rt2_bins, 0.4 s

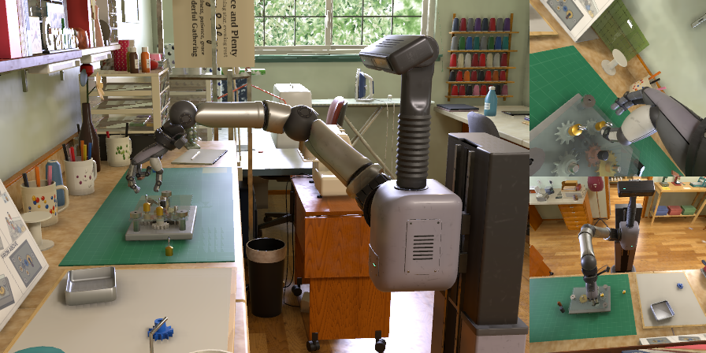R 632 -253 119, -1 0 -100, 100 0 -1, 33, tips 13 17 104, 20 62 105, 5 62 105, -8 34 55. Base. Camera 428 1211 496, -6 -97 -23, -100 6 0

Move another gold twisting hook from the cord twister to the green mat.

0 129 126 129 128 128 128 151 128 128 128 128 128 128 128 128 128 128 128 128 128 128 128
